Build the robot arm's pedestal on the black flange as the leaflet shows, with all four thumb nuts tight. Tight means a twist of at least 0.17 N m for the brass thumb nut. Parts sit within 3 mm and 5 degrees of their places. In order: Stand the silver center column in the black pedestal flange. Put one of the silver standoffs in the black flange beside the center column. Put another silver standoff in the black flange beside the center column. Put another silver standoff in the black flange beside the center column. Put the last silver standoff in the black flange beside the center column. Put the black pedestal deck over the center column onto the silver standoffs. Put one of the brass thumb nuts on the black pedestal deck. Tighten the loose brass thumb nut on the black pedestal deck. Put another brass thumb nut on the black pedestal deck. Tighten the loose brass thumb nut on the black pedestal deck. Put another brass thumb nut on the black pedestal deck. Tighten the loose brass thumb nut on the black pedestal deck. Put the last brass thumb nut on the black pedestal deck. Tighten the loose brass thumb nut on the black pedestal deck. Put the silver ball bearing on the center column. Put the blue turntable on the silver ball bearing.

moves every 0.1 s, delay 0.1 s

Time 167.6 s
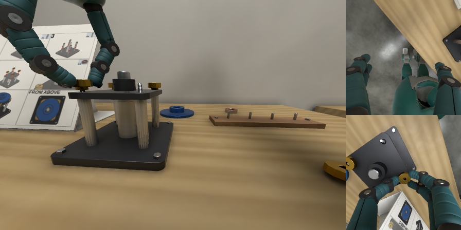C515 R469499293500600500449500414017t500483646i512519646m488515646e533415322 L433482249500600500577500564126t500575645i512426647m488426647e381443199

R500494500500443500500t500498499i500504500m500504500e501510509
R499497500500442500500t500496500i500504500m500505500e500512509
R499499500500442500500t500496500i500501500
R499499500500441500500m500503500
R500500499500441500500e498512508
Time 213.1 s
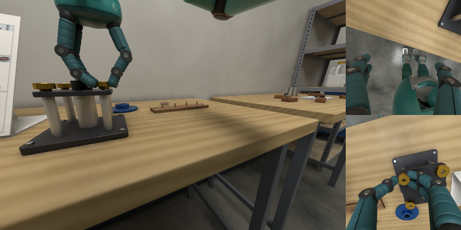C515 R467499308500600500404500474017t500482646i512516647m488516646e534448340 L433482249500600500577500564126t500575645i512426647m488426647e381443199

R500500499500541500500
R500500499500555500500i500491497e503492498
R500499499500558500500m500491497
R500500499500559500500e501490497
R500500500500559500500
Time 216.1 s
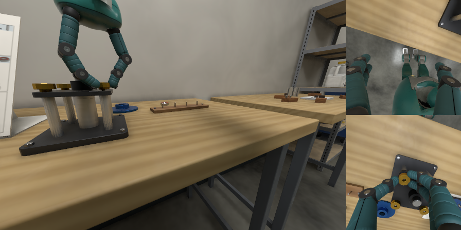C515 R467500309500600500428500431016t500483646i512516647m488517647e536421327 L433482249500600500577500564126t500575645i512426647m488426647e381443199

R500498500t500505499i500496499m500496499
R500497500500499500500t500499500i500501500m500501500
R500495500500482500500t500498500i500502500m500502500
R499494500500458500500t500497500i500503500m500503500
R499495500500445500500t500497500i500504500m500504500
R500496500500442500500t500497500i500505500e500510506
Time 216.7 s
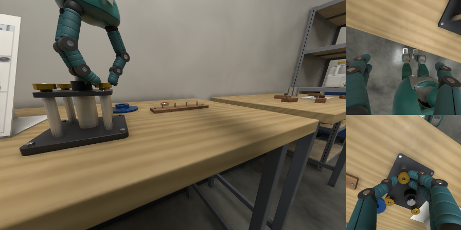C515 R467498309500600500452500412021t500480646i512518647m488518647e537422328 L433482249500600500577500564126t500575645i512426647m488426647e381443199

R499498500500441500500e500508505
R499499500500441500500
R499500500500441500500
R500500500500441500500
R500500500500440500500e499509505
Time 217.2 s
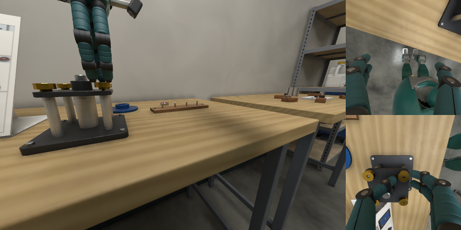C515 R466497309500600500556500417028t500477646i512522647m488522647e537428332 L433482249500600500577500564126t500575645i512426647m488426647e381443199

R500500499500441500500
R499500499500441500500
R500501499500441500500e499509504
R500501500500441500500
R501500500500442500500
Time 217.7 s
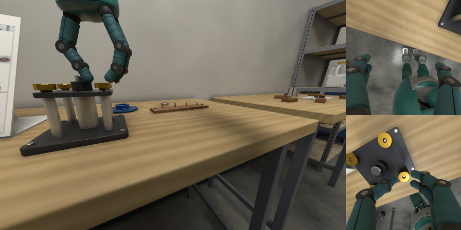C515 R466497308500600500599500515028t500477646i512522647m488522647e536434334 L433483249500600500577500564126t500575645i512426647m488426647e381443199

R500500499500441500500e499509504
R500500499500441500500
R500500499500441500500
R501500500500442500500e500508503
R501500500499441500500
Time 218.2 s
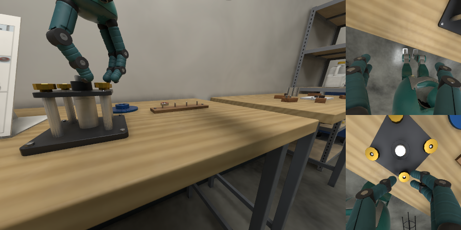C515 R466497308500600500531500595028t500477646i512522647m488522647e535439337 L433482249500600500577500564126t500575645i512426647m488426647e381443199

R501500500500441500500
R501500500500441500500e500508503
R501500500500441500500
R500502501500441500500
R500505501500441500500e499510503
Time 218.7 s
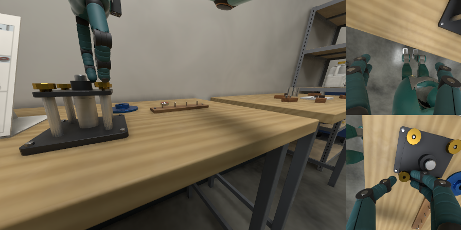C515 R467497308500600500428500570028t500477646i512522647m488522647e535444338 L433482249500600500577500564126t500575645i512426647m488426647e381443199

R500506501500442500500e498508502
R500506500500442500500e498509503
R500504500500459500500
R500502500500482500500
R500500500
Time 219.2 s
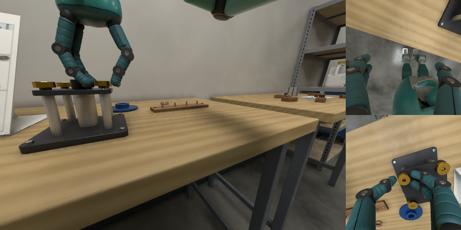C515 R467499308500600500403500477028t500477646i512522647m488522647e534449340 L433482250500600500577500564126t500575645i512426647m488426647e381443200

hold
Rt500503500i500497500m500497500
Rt500506500i500494500m500494500
Rt500506500
Rt500506500i500494500m500494500
R500500500500501500500t500501499i500494499m500499499
